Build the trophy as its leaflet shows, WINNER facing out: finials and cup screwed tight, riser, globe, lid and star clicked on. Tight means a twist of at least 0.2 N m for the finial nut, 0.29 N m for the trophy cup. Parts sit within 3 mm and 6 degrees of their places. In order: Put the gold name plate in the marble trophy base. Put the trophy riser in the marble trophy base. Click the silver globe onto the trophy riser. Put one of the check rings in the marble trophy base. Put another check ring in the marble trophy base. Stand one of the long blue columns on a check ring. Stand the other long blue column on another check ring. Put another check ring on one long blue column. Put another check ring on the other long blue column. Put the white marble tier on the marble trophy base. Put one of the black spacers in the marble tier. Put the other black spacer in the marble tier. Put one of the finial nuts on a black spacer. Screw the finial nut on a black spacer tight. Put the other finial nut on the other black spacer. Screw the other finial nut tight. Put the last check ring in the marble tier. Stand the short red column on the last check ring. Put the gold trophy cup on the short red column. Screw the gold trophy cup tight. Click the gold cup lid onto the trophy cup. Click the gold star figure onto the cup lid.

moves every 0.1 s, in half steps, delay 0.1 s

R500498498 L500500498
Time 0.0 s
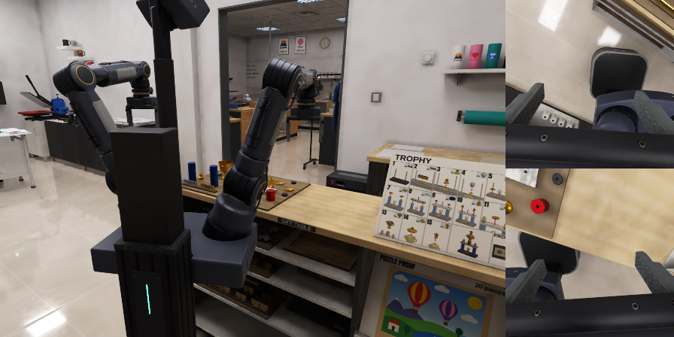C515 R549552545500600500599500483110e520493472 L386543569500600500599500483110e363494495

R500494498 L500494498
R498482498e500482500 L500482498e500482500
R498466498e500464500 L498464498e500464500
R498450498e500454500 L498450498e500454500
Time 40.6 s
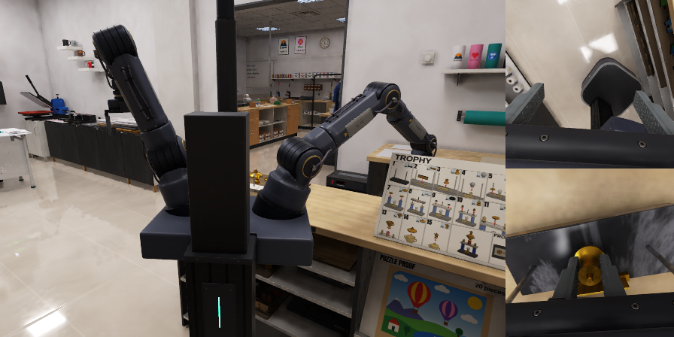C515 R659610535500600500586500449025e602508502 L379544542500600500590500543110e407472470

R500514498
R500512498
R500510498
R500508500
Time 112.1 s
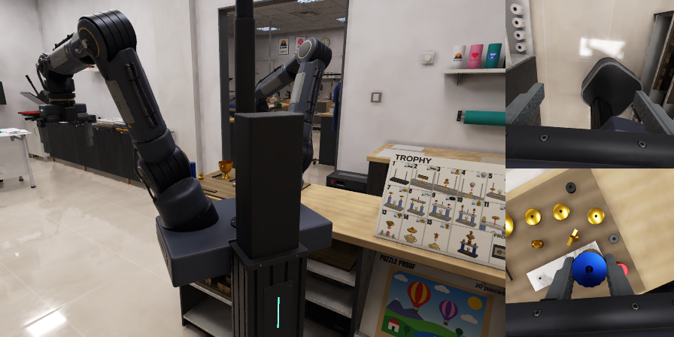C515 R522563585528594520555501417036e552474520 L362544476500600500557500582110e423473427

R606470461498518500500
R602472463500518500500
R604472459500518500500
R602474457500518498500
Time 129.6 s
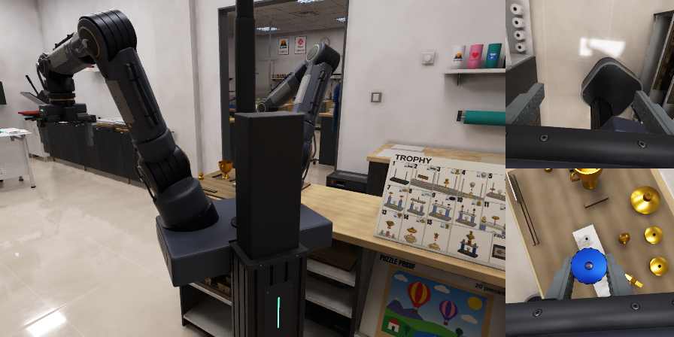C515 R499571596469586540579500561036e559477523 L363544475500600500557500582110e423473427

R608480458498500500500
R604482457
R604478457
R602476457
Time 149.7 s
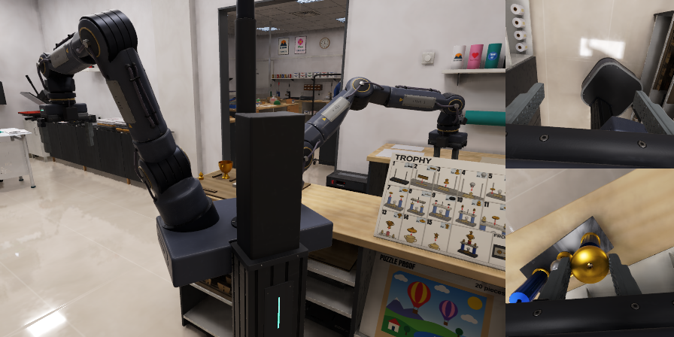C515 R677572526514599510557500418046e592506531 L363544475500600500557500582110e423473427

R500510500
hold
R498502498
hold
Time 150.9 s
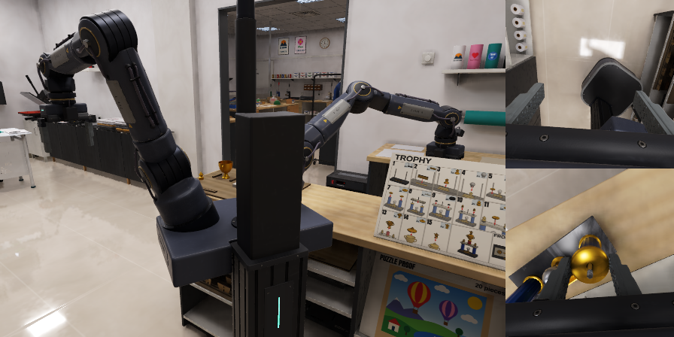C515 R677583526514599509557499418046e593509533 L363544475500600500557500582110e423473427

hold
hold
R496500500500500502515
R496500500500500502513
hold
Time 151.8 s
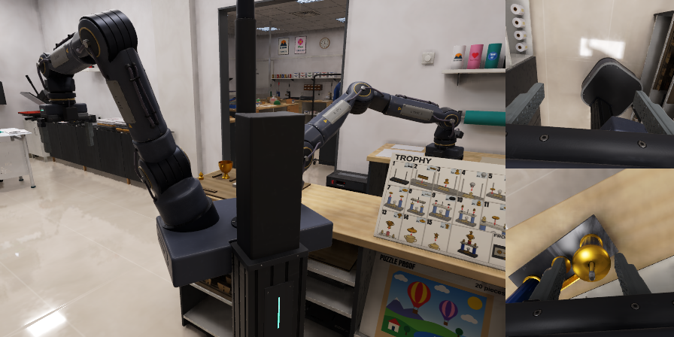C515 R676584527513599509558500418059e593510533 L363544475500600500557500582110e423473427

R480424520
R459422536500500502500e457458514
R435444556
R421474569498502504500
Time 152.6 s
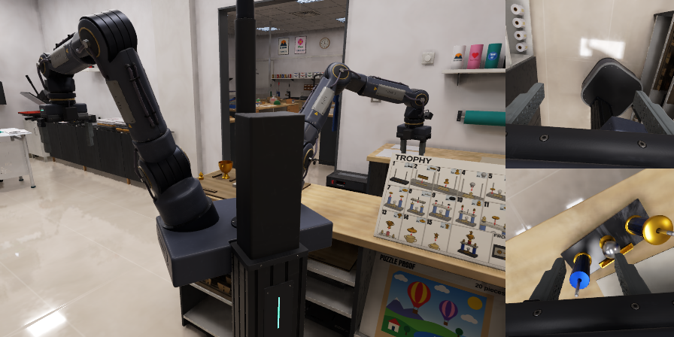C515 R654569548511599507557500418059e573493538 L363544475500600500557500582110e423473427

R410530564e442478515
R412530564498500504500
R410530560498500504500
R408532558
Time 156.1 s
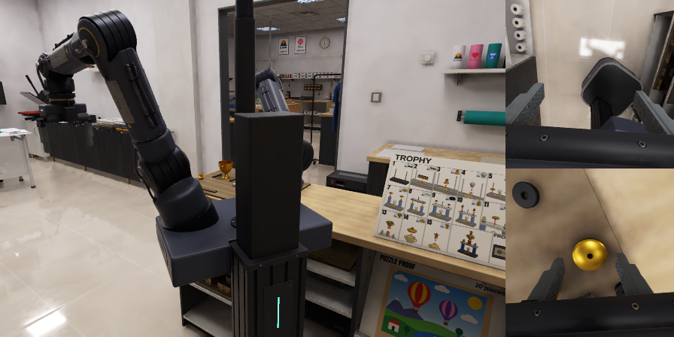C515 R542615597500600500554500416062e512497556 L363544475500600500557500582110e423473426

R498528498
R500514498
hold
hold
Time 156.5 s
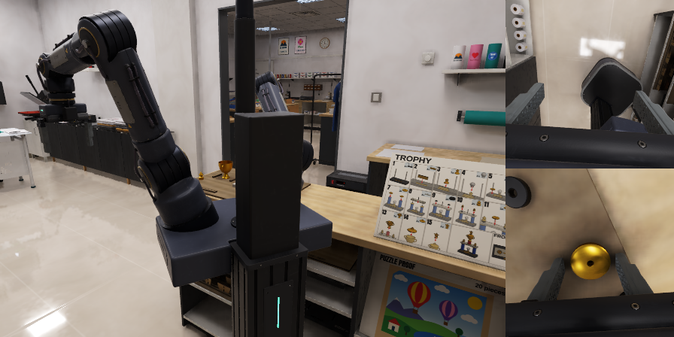C515 R542619597500600500554500416062e512500558 L363544475500600500557500582110e423473426

R500500498500500500460
R500500498500500500460
R500498500500500500460
R502498500
R502498498500500500460
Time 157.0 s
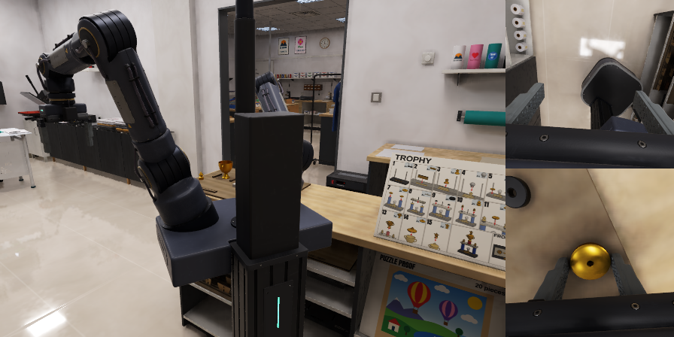C515 R541619597500600500554500416047e512500558 L363544475500600500557500582110e423473426

R502500498500500500490
R500496498500500500490
R500474498500500500490
R502452496
R502446496
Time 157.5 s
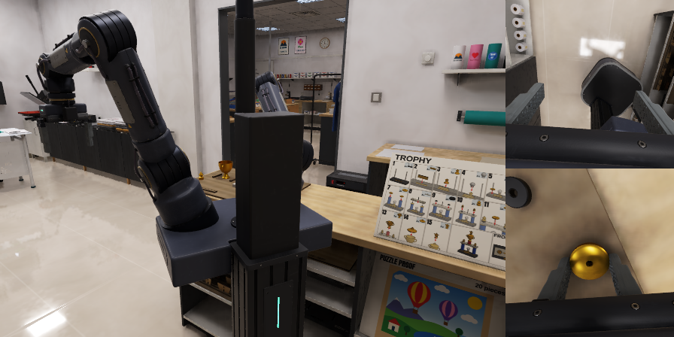C515 R542618597500600500554500416047e512499557 L363544476500600500557500582110e423473426

R500456498
R500476500
hold
hold
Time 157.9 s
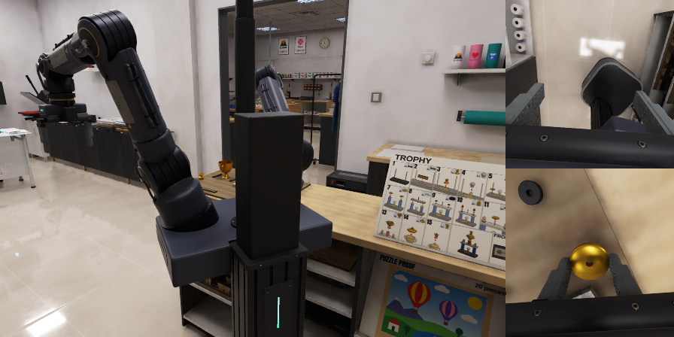C515 R542609597500600500554500416047e511494552 L363544475500600500557500582110e423473426

hold
hold
R519478490e503488490
R538456479e516474477
R563446466e535462469
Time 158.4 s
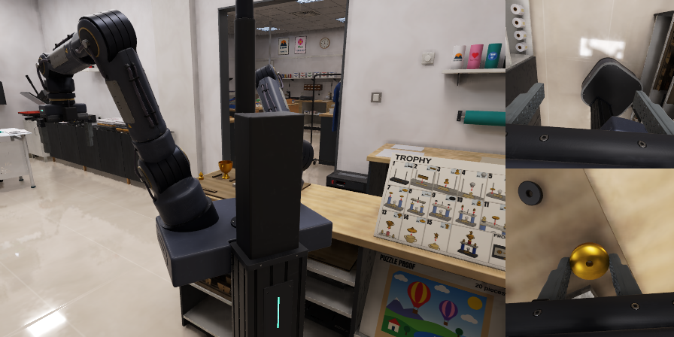C515 R543608596500600500554500416047e511493551 L363544476500600500557500582110e423473426

R581450453e547464468
R593452448e553464469
R595452446500498500500e555468469
R595456446
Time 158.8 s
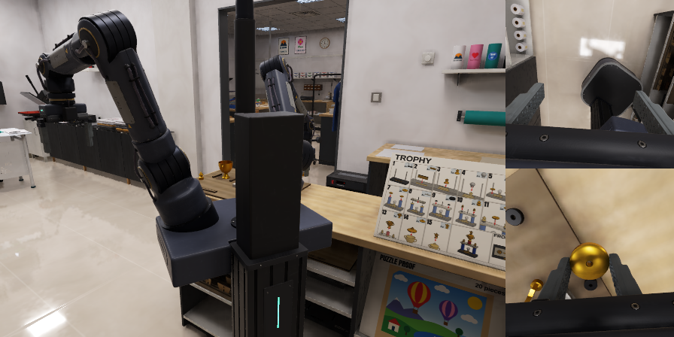C515 R558597588500600501554501416047e521485545 L363544475500600500557500582110e423473426

R593460446
R593460446498498500500
R593458446
R599458447
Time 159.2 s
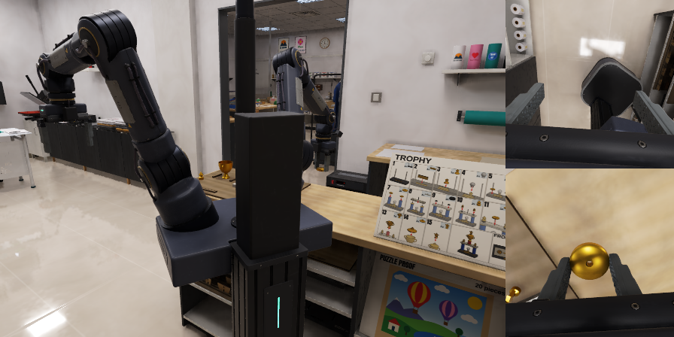C515 R577589577500600501555501416047e532480538 L363544475500600500557500582110e423473427

R599458449
R599458447500498500500
R595460444
R594460442e537502489
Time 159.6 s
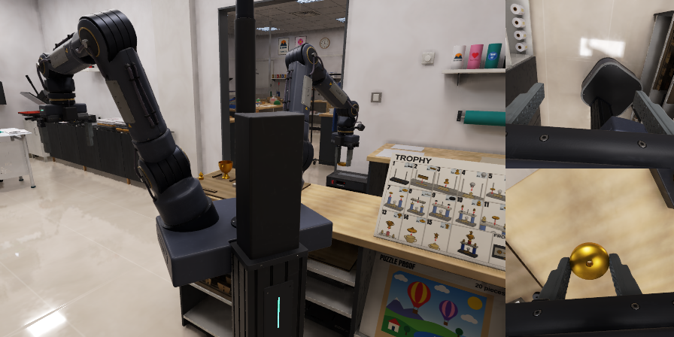C515 R598580567499600500556501417047e543477532 L363544475500600500557500582110e423473427

R591460444500498498500
R593462444
R593466444
R593466446
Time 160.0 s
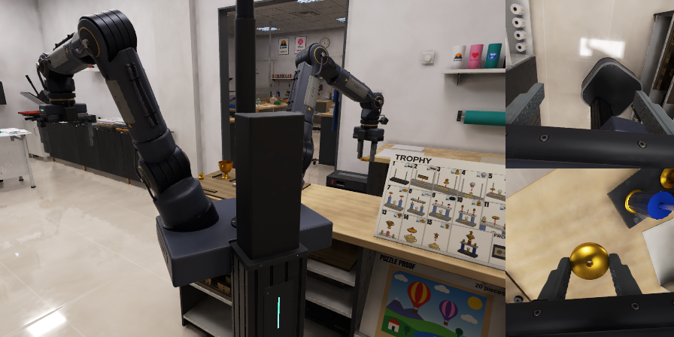C515 R619571554500600500557500418047e554479531 L363544475500600500557500582110e423473427

R589468450500498500500
R576482457
R561498465
R536516479
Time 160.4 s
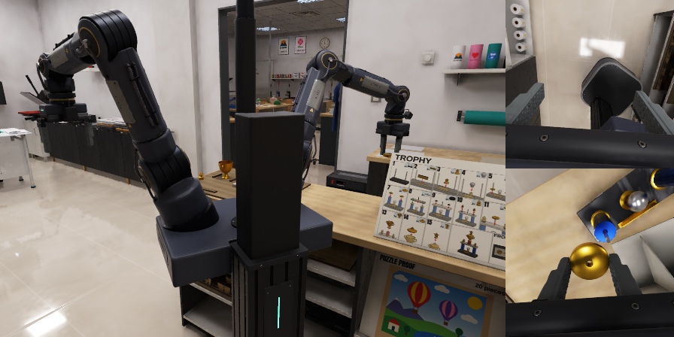C515 R635566545499600500558501418047e562484534 L363544475500600500557500582110e423473427

R515526491
R502522498
hold
R498500498
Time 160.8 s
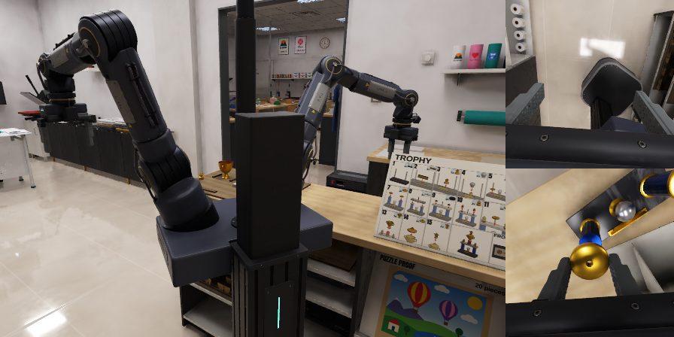C515 R640570543499600500558501418047e566488537 L363544475500600500557500582110e423473427

hold
hold
R498504498
R496510496
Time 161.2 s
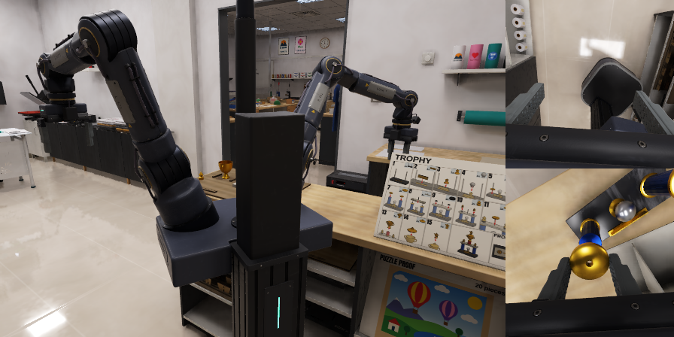C515 R640570542500600500558500418047e566488537 L363544475500600500557500582110e423473427

R496514496
R498512496
R500510498
R500510498
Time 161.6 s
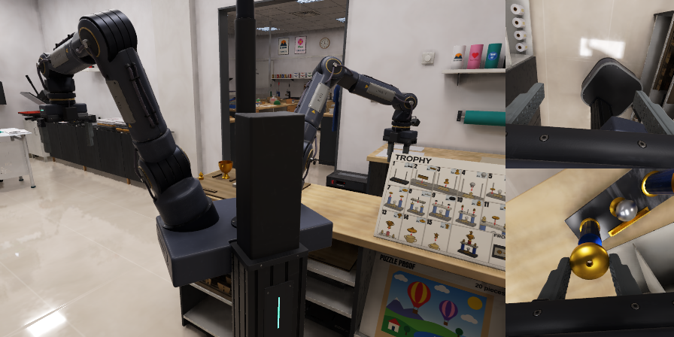C515 R639573542500600500557501418047e566488537 L363544475500600500557500582110e423473427

R498506498
hold
hold
R498518498e503512514
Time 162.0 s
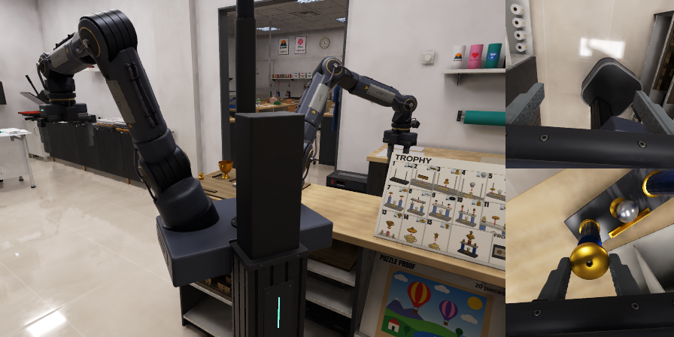C515 R640575542500600500557500418047e566489538 L363544475500600500557500582110e423473427

R500536498
R500546498
R502542498
R500534496
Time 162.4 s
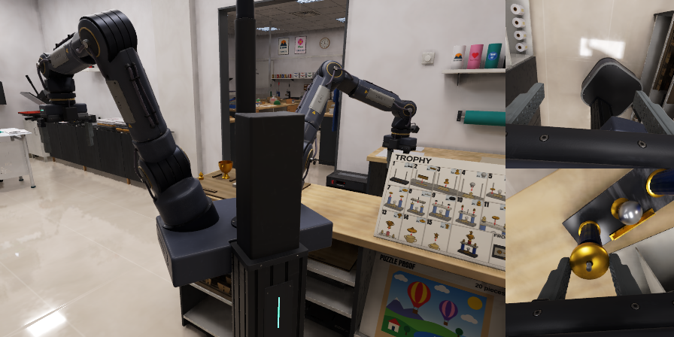C515 R640580542499600500557501418047e568492540 L363544476500600500557500582110e423473427

R500522498
R500512498
hold
R500504498
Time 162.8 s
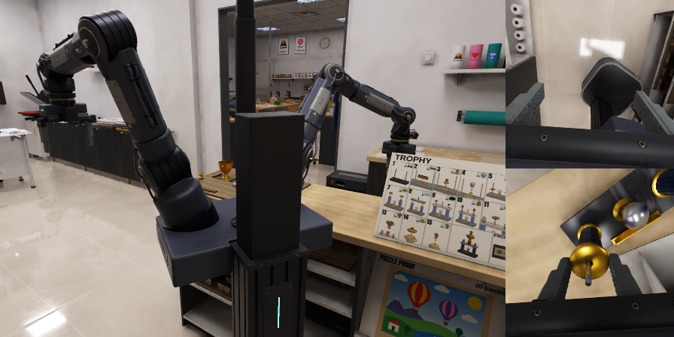C515 R640585542500600500557501418047e569494542 L363544475500600500557500582110e423473427

hold
R500504498500500500515
R500504498500500500512
hold
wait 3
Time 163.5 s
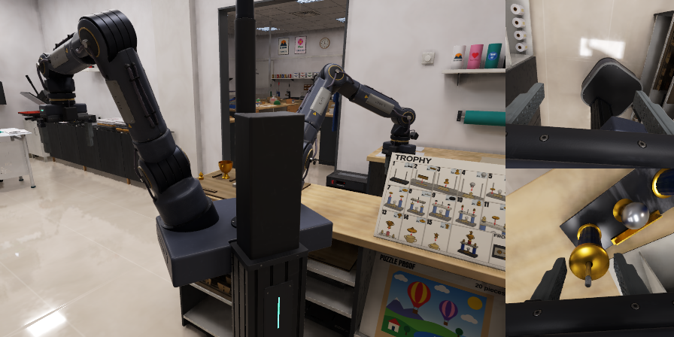C515 R640586542500600500557501418059e569494542 L363544475500600500557500582110e423473427

R498492498
R496468502
R489442505500496500500
R467426511500486500500
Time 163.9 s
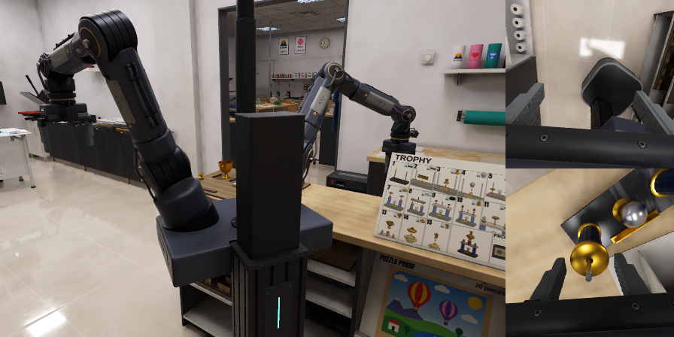C515 R640582542500600500558500418059e569493541 L363544475500600500557500582110e423473427

R442424519500472500500
R419444529500464500500
R404466539500462500500e444442429
R402490543500462500500e458454428
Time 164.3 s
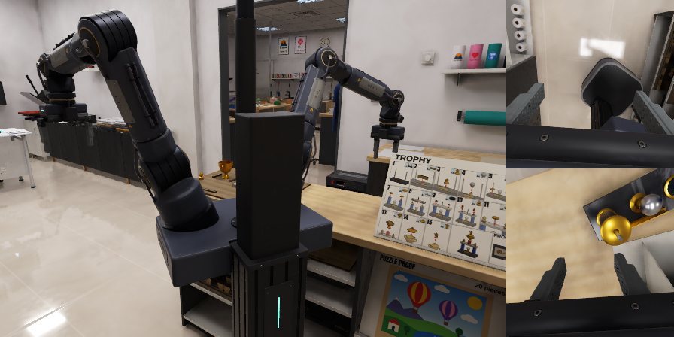C515 R624569548500600500575500434059e556478527 L363544475500600500557500582110e423473427

R400504543500460500513
R398514541500460502500
R394518539500460502500
R392522538500460502500
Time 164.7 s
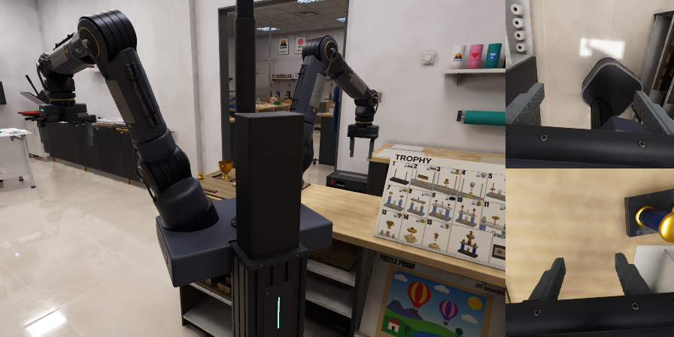C515 R606571556500600500589500454068e554473515 L363544475500600500557500582110e423473427

R394524541500460500500
R396522541500460500500
R394520541500460500500
R396520541500462500500
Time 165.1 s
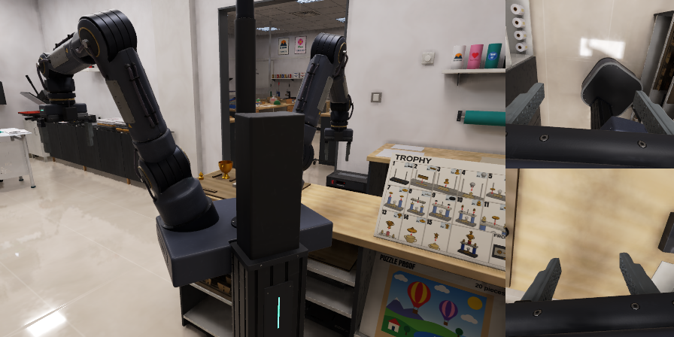C515 R584575564500600500598500482072e558472505 L363544475500600500557500582110e423473427

R396524541500462502500
R396526543500460502500
R398526541500460500500
R396526539502460500500
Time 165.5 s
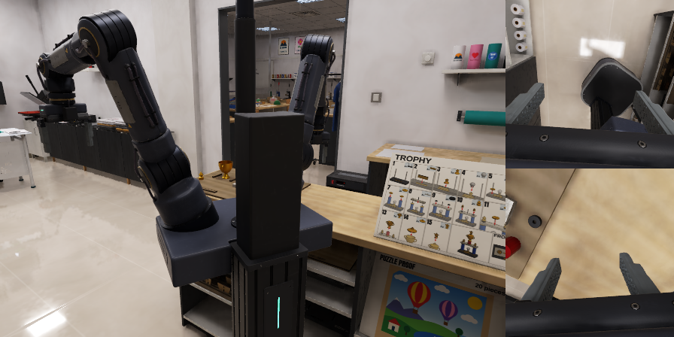C515 R562581573500600500600500510072e551472513 L363544475500600500557500582110e423473427

R398526537502462502500
R402526537500462502500
R406526538500462502500
R402526539502460502500
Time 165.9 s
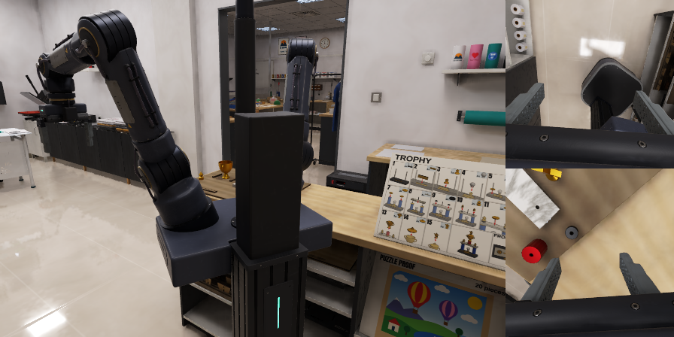C515 R541586581500600499593500537072e540473523 L363544475500600500557500582110e423473427

R402526539502460500500
R402526539500460500500
R402528537500462502500
R404536538500462502500e442532547
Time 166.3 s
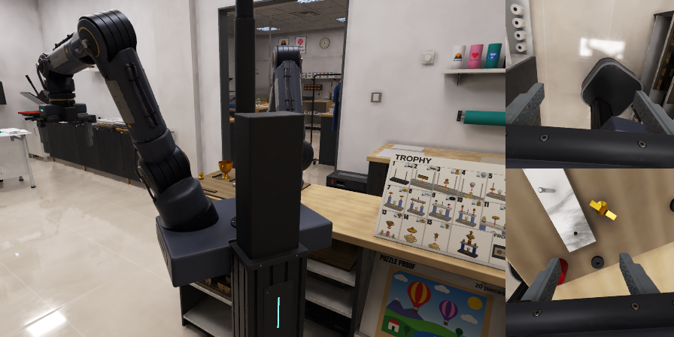C515 R521592589500600499579500561072e528477534 L362544475500600500557500582110e423473427

R408544538502462500500
R421552531502466500500
R440556523502474502500
R467552515500486502500
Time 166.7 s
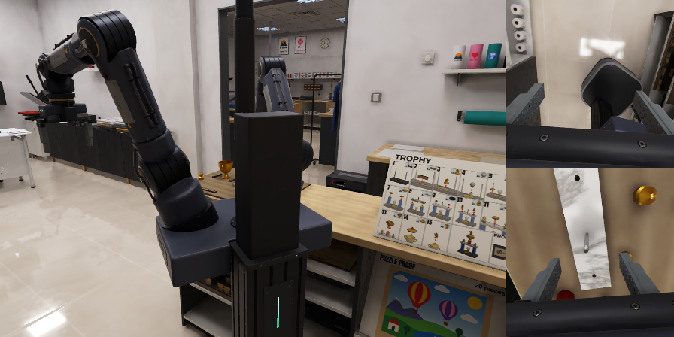C515 R503602596500600499561500579072e516485544 L362544476500600500557500582110e423473427

R487544507
R500526502
hold
R502498498502500500500
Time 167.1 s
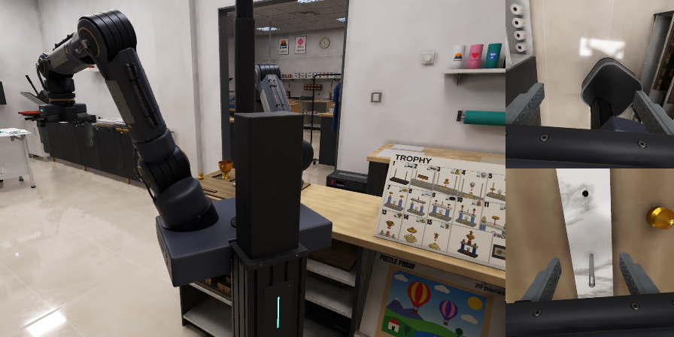C515 R500610598500600499558501582072e513491550 L363544475500600500557500582110e423473426

hold
hold
R504514500
R504530500
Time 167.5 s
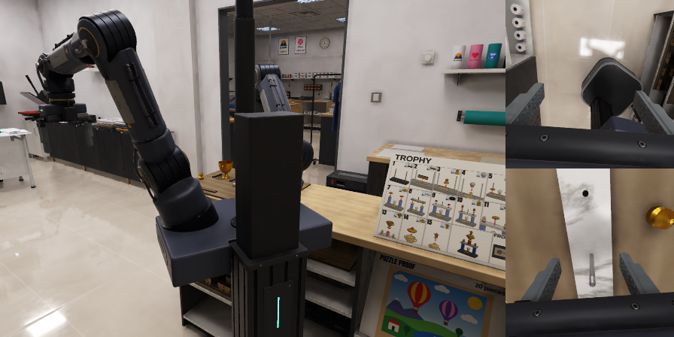C515 R499610598500600500558500582072e512491549 L362544475500600500557500582110e423473426

R504536500
R504530500
R504526498
R504522498
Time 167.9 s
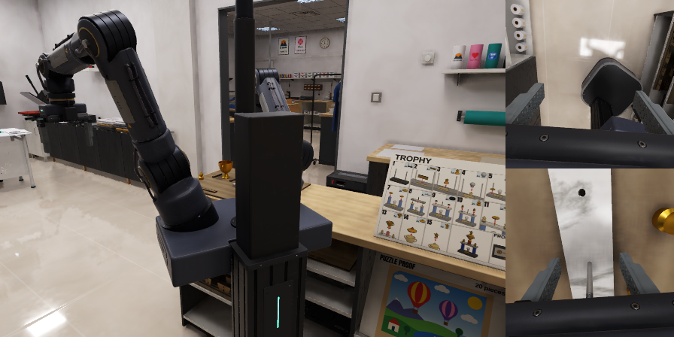C515 R500617598500600500558500582072e511494553 L362544475500600500557500582110e423473426

R504514498
hold
R502498498
R502498498500498500460
R502498498500498500460
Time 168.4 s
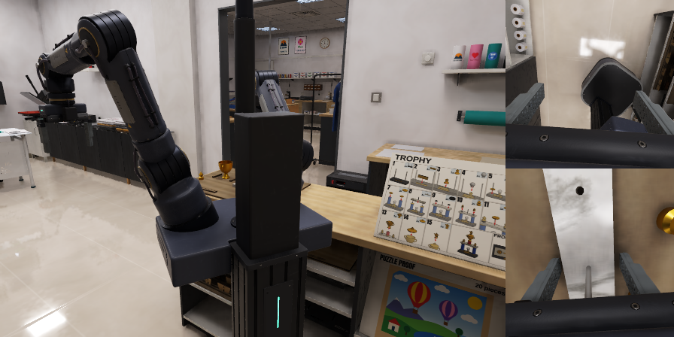C515 R501619598500600500558500582072e511496555 L362544475500600500557500582110e423473426

R500498498500500500460
R500498498500500500460
R502498500500500500490
R502498500502500500490
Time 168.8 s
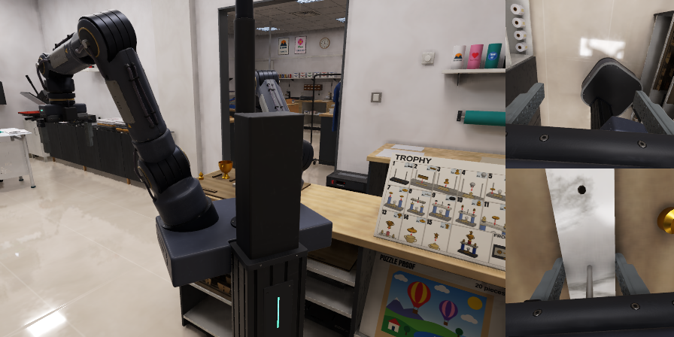C515 R501619598500600500557500582058e511496555 L363544475500600500557500582110e423473426

R502496500502500500490
R500476498
R500456498
R500448498
